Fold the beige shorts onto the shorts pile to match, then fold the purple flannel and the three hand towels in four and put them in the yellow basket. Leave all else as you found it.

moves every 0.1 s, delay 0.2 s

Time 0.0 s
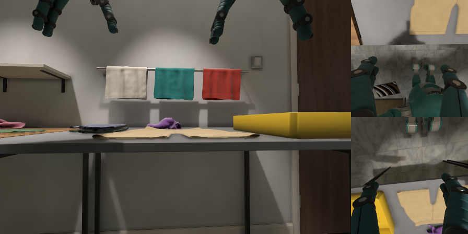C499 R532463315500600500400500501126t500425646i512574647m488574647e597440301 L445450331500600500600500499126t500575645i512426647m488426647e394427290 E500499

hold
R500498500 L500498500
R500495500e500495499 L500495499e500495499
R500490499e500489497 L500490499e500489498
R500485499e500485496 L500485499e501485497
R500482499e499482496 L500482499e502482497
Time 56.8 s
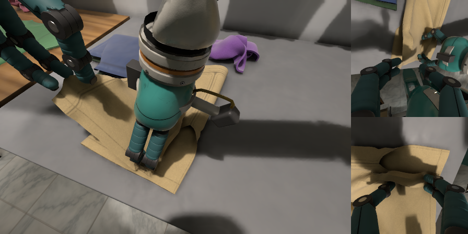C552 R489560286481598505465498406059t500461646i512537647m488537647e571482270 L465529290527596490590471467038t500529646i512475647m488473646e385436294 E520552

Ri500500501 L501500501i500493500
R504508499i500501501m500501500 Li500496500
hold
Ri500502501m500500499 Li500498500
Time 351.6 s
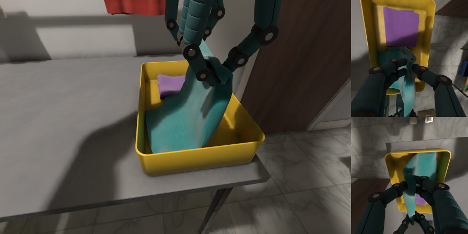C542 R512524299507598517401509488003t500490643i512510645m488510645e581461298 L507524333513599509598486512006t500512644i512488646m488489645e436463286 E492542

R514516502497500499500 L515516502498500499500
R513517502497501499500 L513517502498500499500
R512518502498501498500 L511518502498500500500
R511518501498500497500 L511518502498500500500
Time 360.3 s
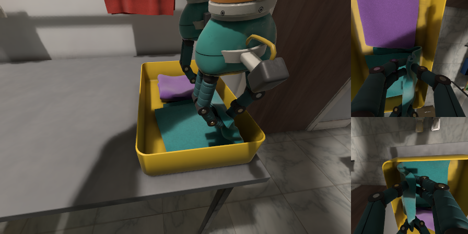C542 R517545300514599507402514488002t500490643i512510645m488509645e582473298 L513545334514599502598486513006t500512645i512488646m488489646e449476285 E492542

R484509498e485504503 L484508498500500501500
R484509498 L484509498
R485509498499500501500 L484510498500500501500
R486511497 L485511498
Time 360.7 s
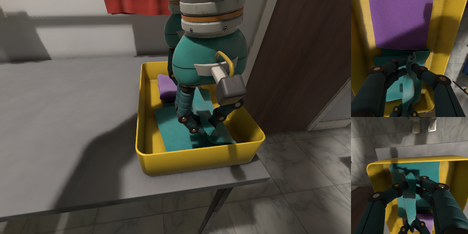C542 R510549299512599506402513488002t500490643i512510645m488509645e576476299 L506548333513599501598487513006t500512645i512488646m488489646e442477285 E492542

R487512498499499501500 L486511498499500502500
R488512498500499502500 L486511499
R489510498500500502500 L488510499500500502500
R491509499 L490509498
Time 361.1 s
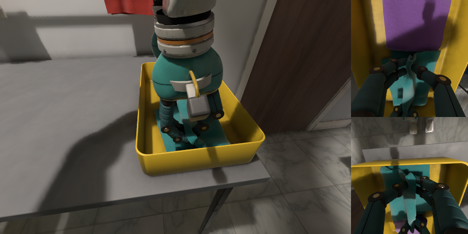C542 R503553298511599504402512487002t500490643i512510645m488509645e570479300 L499553332511599501598489513006t500512644i512488646m488488646e436479285 E492542

R493507499500500502500 L493507499500500501500
R495505499 L495505499
R497503499 L498502500
R499501500 L499501500
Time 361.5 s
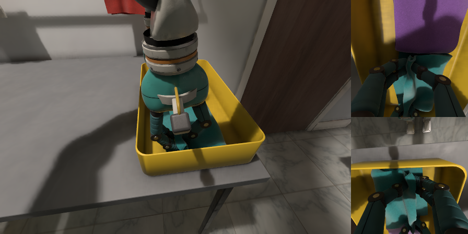C542 R499557298509600504401509487002t500490643i512510645m488509645e567483300 L494557332509600501599491513006t500511644i512488646m488488646e434481284 E492542

hold
hold
R499499500 L497499500500500501500
R497497499500500501500 L494497500500500502500
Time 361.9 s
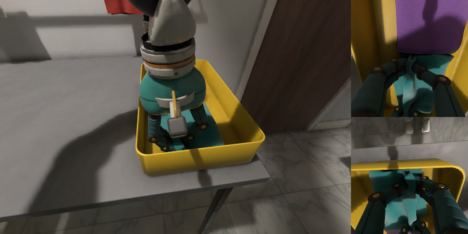C542 R499558298508600504401509487002t500490643i512510645m488509645e566483300 L494558331509600501599491513006t500511644i512488646m488488646e433481284 E492542

R496497499 L493497500
R496497499500500501500 L493497500500500501500
hold
hold
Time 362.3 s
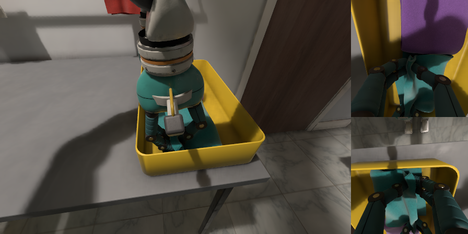C542 R497557297507600505401508487002t500490643i512510645m488509645e566483300 L491557331507600501599493513006t500511644i512488646m488488646e432481284 E492542

L500500500
hold
hold
hold
hold
L499500501
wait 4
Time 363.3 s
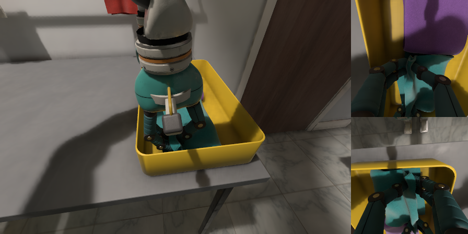C542 R497557297507600505401507487002t500490643i512510645m488509645e566483300 L490557331507600501599493513006t500511644i512488646m488488646e431480284 E492542

L501500500
R500499499t500508497i500494497m500494498 L501499500t500490495i500509496m500509496
R500498499t500501499i500499499m500499500 L501498500t500497498i500503498m500503498
R499496500t500490502i500509501m500510502 L500496499t500507501i500494500m500494500
R498494499t500486502i500513501m500514501 L499493499t500512501i500489500m500489500
R496490499m500512501 L498489499
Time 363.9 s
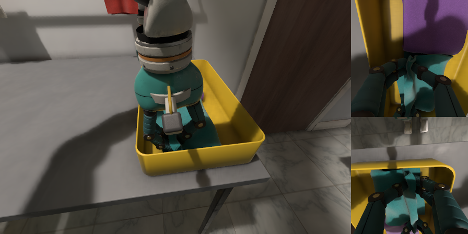C542 R497556297507600505401507487004t500489643i512511645m488510645e566483300 L491556331507600501599493513008t500512644i512487646m488488646e431480284 E492542

R493485499t500489501i500510501m500511501 L495486498t500512500i500489500m500489500
R491482499i500506500m500506500 L493483499t500506500i500494500m500494500
R492481499502499500500t500495500i500505500m500505500 L493482500501500499500t500505500i500495500m500495500
R494482500503499501500t500496500i500504500m500504500 L494482500502500499500t500503500i500496500m500496500
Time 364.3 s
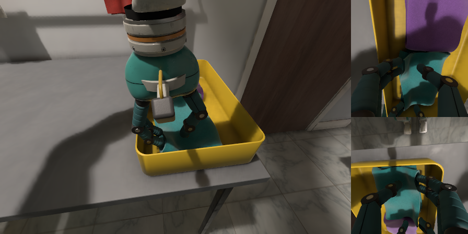C542 R495551297507600505401507487032t500475645i512523647m488524647e564480300 L489551331507600501599493513032t500525645i512476646m488476646e429477284 E492542

R495483500503500501500i500503500 L493483499502500499500
R497483501503500501500i500503500 L494484500502501498500t500502500
R500484501504498501500i500502500 L494485501503502498500
R502485501504496501500i500501500m500501500 L495485501504503499500
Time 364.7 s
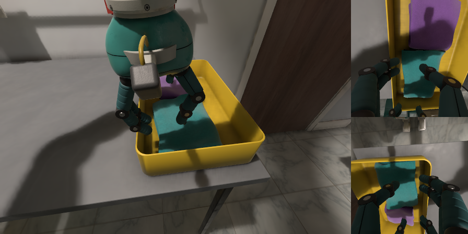C542 R492544297506599508401507487040t500471646i512528647m488528647e562476301 L486544331508600504599491513040t500529645i512472646m488472646e423473284 E492542

R504485501504496501500 L495485501504503499500
R505485501505496501500t500499500m500501500 L495486501503504498500t500501500i500499500m500499500
R507485502505496501500m500501500 L495487501503504498500
R510485502504496501500 L495488502504503499500
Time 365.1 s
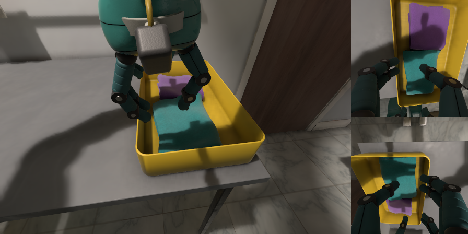C542 R493537297504599514402506483042t500470646i512529647m488529647e564471302 L484537331511599509599488509042t500530645i512471646m488471646e418469283 E492542

R512486503504496501500 L495488502504504499500
R513486503505496502500i500501500m500501500e517486498 L495488503504504499500t500501500m500499500
R515486503505496502500 L496488503504503499500
R517488504504497501500 L496490503503503499500
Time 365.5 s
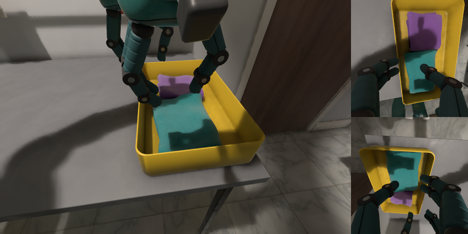C542 R498529299500597523403505476043t500469646i512529647m488529647e569467301 L482531332514598514599486501043t500531645i512470646m488471646e413466281 E492542

R516489504503497501500 L497492503503503498500
R514492503503497501500 L497494503502503499500
R511495502502498500500 L498495502502502499500
R507497501501499500500
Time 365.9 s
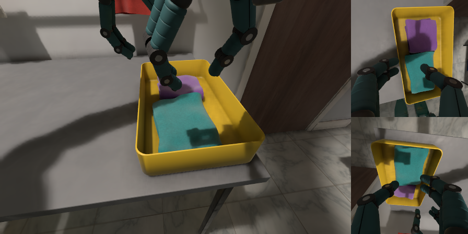C542 R504524300496596529404505472044t500469646i512530647m488530647e578462299 L480526334517597519599484496044t500531645i512470646m488470646e410464280 E492542

hold
L500500500
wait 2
B502502500
B507507500
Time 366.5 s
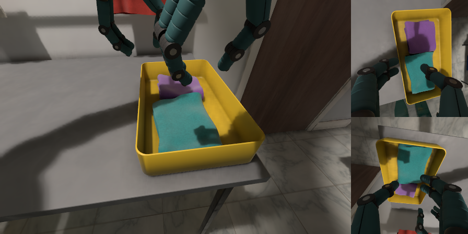C542 R507523301496595530405505470044t500469646i512530647m488530647e582461298 L480525334518596520598483494044t500531645i512470646m488470646e409464279 E492542

R499500501 B515513500
B523519500
B529525500
B533530500
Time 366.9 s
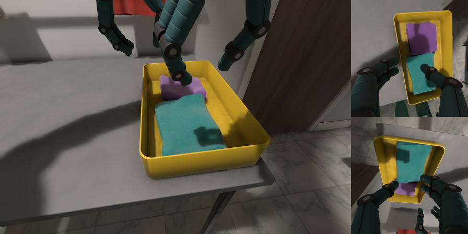C542 R507523301495595530405505470044t500469646i512530647m488530647e582461299 L480525334518596520598483494044t500531645i512470646m488470646e408464280 E492542

B536532500
B538533500
B538533500
B535531501
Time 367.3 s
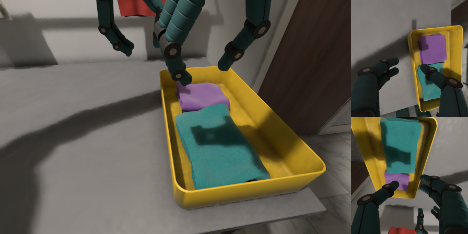C542 R507523301496595530405505470044t500469646i512530647m488530647e582461298 L480525334518596520598483494044t500531645i512470646m488470646e409464280 E492542

B531527501
B526523500
B520518500
B513512500
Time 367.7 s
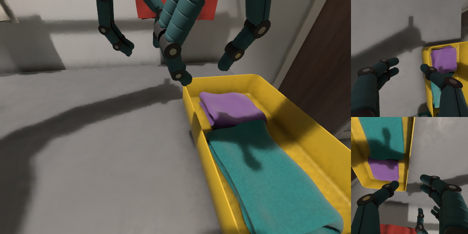C542 R507523301496595530405505470044t500469646i512530647m488530647e583460298 L480525334518596520598483494044t500531645i512470646m488470646e409464279 E492542

B506505500
hold
hold
hold
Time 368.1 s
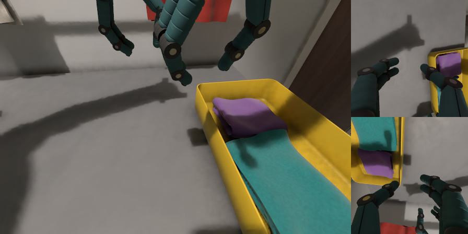C542 R507523301496595530405505470044t500469646i512530647m488530647e583460298 L480525334518596520598483494044t500531645i512470646m488470646e409464279 E492542

hold
hold
hold
hold
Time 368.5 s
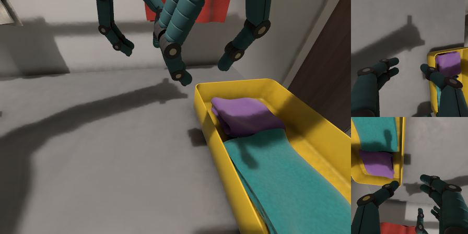C542 R507523301496595530405505470044t500469646i512530647m488530647e582461298 L480525334518596520598483494044t500531645i512470646m488470646e409464279 E492542

R503497504501498499500t500499500 L501496501501502501500i500499500
R506493509502496498500 L501492502502504502500
R510489515502494498500 L501488503504507503500
R513486520503491497500i500501500m500501500 L501484504505509504500m500499500
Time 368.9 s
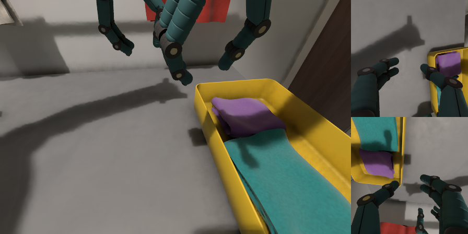C542 R507523301496595530405505470044t500469646i512530647m488530647e583460298 L480525334518596520598483494044t500531645i512470646m488470646e409463280 E492542

R515482524504489496500 L502480506506510505500
R516479527505488495500 L502478507507512506500
R516479527505488495500 L502478507507513506500
R516479526505488495500t500499500i500501500 L502478506507512506500t500501500i500499500
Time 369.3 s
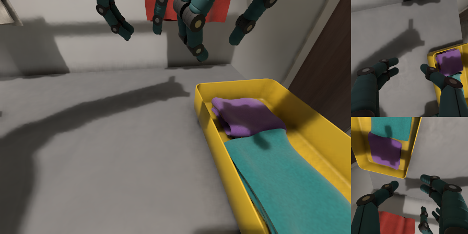C542 R512517308496594534409511459045t500468646i512530647m488530647e589455295 L480519336515596524598489482045t500531645i512470646m488470646e410459280 E492542

R515480526505487495500 L502477507507512506500
R514480526505487495500 L502478507507512506500
R512480525505488495500 L503478508507513506500
R512480525506488495500t500499500m500501500 L503478508507513505500t500501500i500499500m500499500
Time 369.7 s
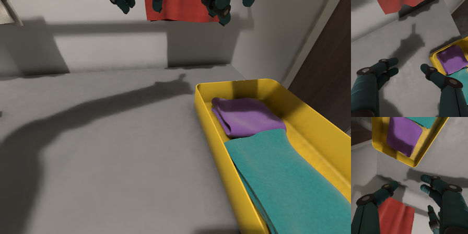C542 R520507322496591540421522442046t500468646i512531647m488531647e597450291 L481508340512594533592502461046t500532645i512469646m488469646e412453280 E492542

R511480525506487495500 L502478509507512505500
R509480524505487494500 L502479509507512506500
R508479522504488494500 L503479508507512507500
R508479521504488494500i500501500m500501500 L504479508506512507500
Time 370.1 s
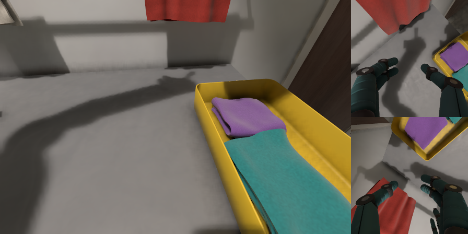C542 R525498333494588547436533431047t500467645i512531647m488531647e601447287 L482498343511591541582515445047t500533645i512468646m488469646e413448279 E492542

R507479520503487493500 L504477508505513508500
R506478519503487492500 L504476508504513508500
R505476518503488492500e497489498 L504476508504512508500
R505477517503488493500t500499500e497489498 L505476508504512509500t500501500i500499500m500499500
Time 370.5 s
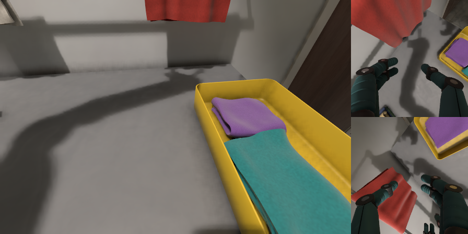C542 R529488343494586550454542422048t500467645i512532647m488532647e602444286 L484488347509588547567529432047t500533645i512468646m488468646e416443279 E492542

R505476517503487493500 L505476508504512509500
R506478518502487492500 L505479509504512509500
R504478519503488492500 L504479510504512509500
R503481519503488492500i500501500m500501500 L503481511504512508500
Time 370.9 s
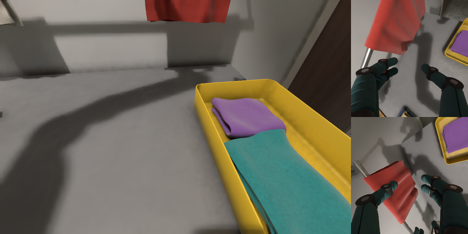C542 R531478351493585552475549417049t500467645i512532647m488532647e600440286 L486477351507586551549541423048t500533645i512468646m488468646e421438279 E492542

R502485520503488493500 L502484513504512508500
R501488522503488493500 L501488515504512508500
R500492525502490494500 L501493518503509507500
R499495528502493496500 L499495522503506505500
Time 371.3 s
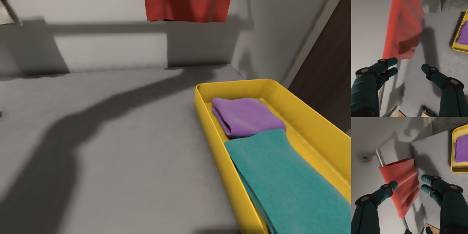C542 R533469360493584554497554416049t500466645i512532647m488533647e597438287 L487469356506584554527551419049t500534645i512468646m488468646e426434279 E492542

R499497530 L497497526502504502500
R499498530501499499500 L495498528
R498498524 L496499524500500500500
R498499516 L497499518
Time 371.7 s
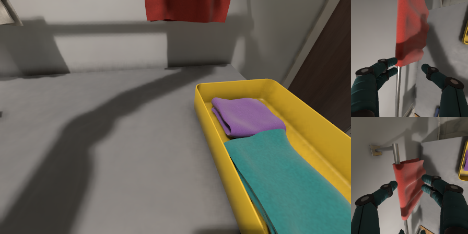C542 R533467372492583555510556418050t500466645i512533647m488533647e590438291 L487466366506582557515556418049t500534645i512468646m488468646e433435280 E492542

R499499508 L499499509
hold
hold
hold
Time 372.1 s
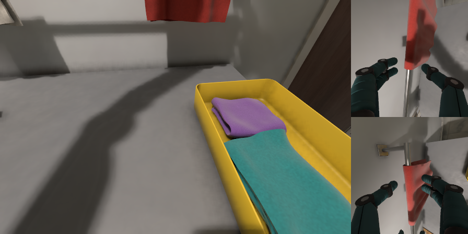C542 R532466379493583555511556418050t500466645i512533647m488533647e584439293 L486466374506582556514555418049t500534645i512467646m488468646e441437281 E492542

E499497
E498481
E496453
E495424
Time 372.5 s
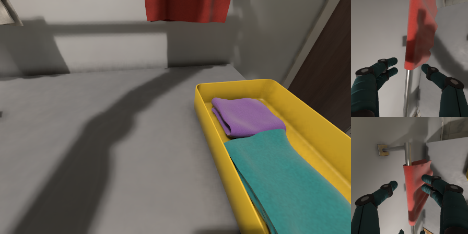C542 R532466380493583556511556418050t500466645i512533647m488533647e584439293 L486466374506582557515556418049t500534645i512467646m488468646e440437281 E492542

E494408
E494412
E495438
hold
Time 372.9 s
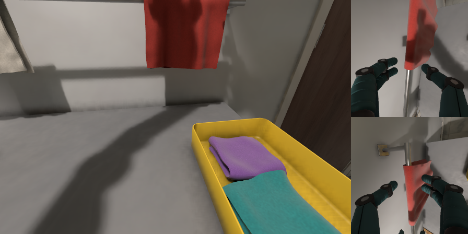C530 R529470379492583556512556418050t500466645i512533647m488533647e583443294 L483470372505582557516556418049t500534645i512467646m488468646e439441279 E491530

hold
hold
hold
hold
